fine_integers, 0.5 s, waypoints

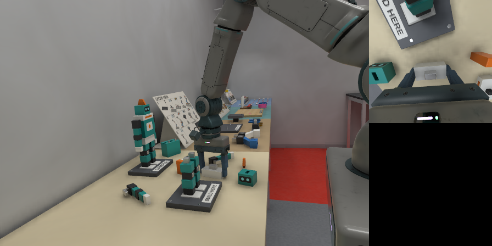R 494 -172 18, 0 0 -100, 100 -10 0, 73. Base. Camera 193 519 321, 49 -85 -17, -87 -48 -9
49428,-17198,1792,-23256,-21066,-15,7291,0,0,0

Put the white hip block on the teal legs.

49518,-14991,11696,-27542,-15005,59,6300,2,0,1
